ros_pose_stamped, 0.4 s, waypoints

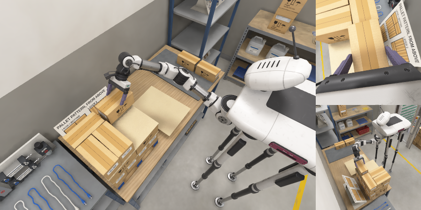R 772 382 1302, 1 57 -82, 100 -1 0, 95. Base. Camera 239 700 2081, 34 -45 -83, -80 -60 0
pose: {position: {x: 0.7722, y: 0.3822, z: 1.3024}, orientation: {x: -0.679, y: -0.670, z: -0.214, w: 0.208}}
gripper: {position: 0.0949}
base: {forward: 0.0000, left: 0.0000, turn_left: 0.000}

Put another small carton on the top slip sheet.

pose: {position: {x: 0.7763, y: 0.3856, z: 1.2959}, orientation: {x: -0.681, y: -0.668, z: -0.216, w: 0.208}}
gripper: {position: 0.0909}
base: {forward: 0.0000, left: 0.0003, turn_left: 0.000}
